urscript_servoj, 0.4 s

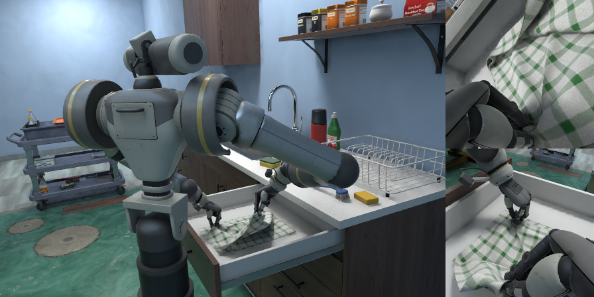R joints 34 58 -58 102 93 -60 -12, 383 -182 895, -52 16 -84, 60 77 -22, 0, tips 12 30 105, 20 39 104, 6 39 106, -8 36 47, -18 35 43. L joints 59 31 -109 95 15 -37 60, 448 23 786, 4 5 -100, -71 70 1, 0, tips 11 -30 106, 21 -41 105, 6 -44 106, -9 -36 47, -18 -35 43. Torso joints 323. Camera -672 -493 1425, 90 37 -25, 36 -93 -6
servoj([0.5984, 1.0066, -1.0118, 1.7866, 1.6272, -1.0438, -0.2121]) # right
rq_move(255) # right
set_thumb([0.012, 0.030, 0.105]) # right
set_index([0.020, 0.039, 0.104]) # right
set_middle([0.006, 0.039, 0.106]) # right
set_ring([-0.008, 0.036, 0.047]) # right
set_little([-0.018, 0.035, 0.043]) # right
servoj([1.0347, 0.5342, -1.9028, 1.6582, 0.2630, -0.6514, 1.0423]) # left
rq_move(255) # left
set_thumb([0.011, -0.030, 0.106]) # left
set_index([0.021, -0.041, 0.105]) # left
set_middle([0.006, -0.044, 0.106]) # left
set_ring([-0.009, -0.036, 0.047]) # left
set_little([-0.018, -0.035, 0.043]) # left
set_torso([0.323])

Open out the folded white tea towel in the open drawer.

set_thumb([0.015, 0.058, 0.093]) # right
set_index([0.015, 0.027, 0.099]) # right
set_middle([0.003, 0.026, 0.098]) # right
servoj([1.0233, 0.5465, -1.9017, 1.6672, 0.2480, -0.6532, 1.0453]) # left
rq_move(130) # left
set_thumb([0.012, -0.013, 0.104]) # left
set_index([0.020, -0.067, 0.104]) # left
set_middle([0.005, -0.065, 0.104]) # left
set_ring([-0.009, -0.035, 0.051]) # left
set_little([-0.018, -0.033, 0.049]) # left
